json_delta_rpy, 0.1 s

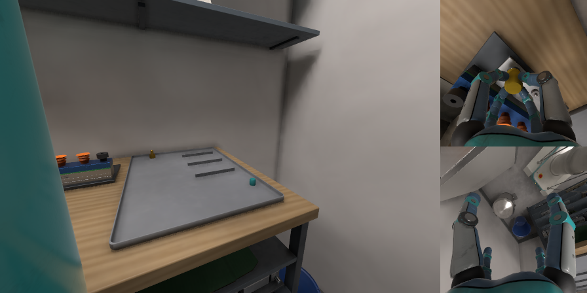R 447 -180 1043, 0 0 -100, 0 100 0, 126, tips 0 -73 123, 72 0 123, 0 72 123, -72 0 123. L -2 794 949, 0 0 -100, 27 96 0, 25, tips 0 19 122, 19 0 122, 0 -20 122, -20 0 122. Base. Head 50 15. Camera 136 72 1116, 62 74 -26, 77 -64 0

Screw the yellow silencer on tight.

{"left": {"grip": 0.23, "thumb": {"thumb_x": 0.0, "thumb_y": 1.7, "thumb_z": 0.5}, "index": {"index_x": 1.6, "index_y": 0.0, "index_z": 0.4}, "middle": {"middle_x": 0.0, "middle_y": -2.4, "middle_z": 0.3}, "ring": {"ring_x": -1.6, "ring_y": 0.0, "ring_z": 0.4}}}
